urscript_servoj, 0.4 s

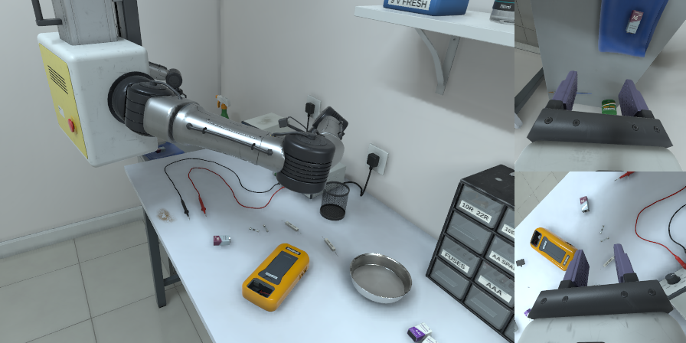R joints 77 69 -87 106 118 -102 74, 374 -358 952, -58 26 -77, 54 83 -13, 42. L joints 76 72 -100 96 83 -67 22, 467 482 824, 2 0 -100, 6 100 0, 68. Torso joints 306. Base. Camera -279 -998 1470, 56 66 -50, 78 -63 4
servoj([1.3442, 1.2057, -1.5137, 1.8500, 2.0604, -1.7789, 1.2984]) # right
rq_move(140) # right
servoj([1.3308, 1.2574, -1.7444, 1.6673, 1.4408, -1.1656, 0.3864]) # left
rq_move(71) # left
set_torso([0.306])
set_base([0.000, 0.000, 0.0000])

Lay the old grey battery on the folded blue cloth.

servoj([1.3382, 1.2470, -1.7374, 1.6586, 1.4555, -1.1927, 0.3808]) # left
rq_move(63) # left
set_base([0.000, 0.000, -0.0001])
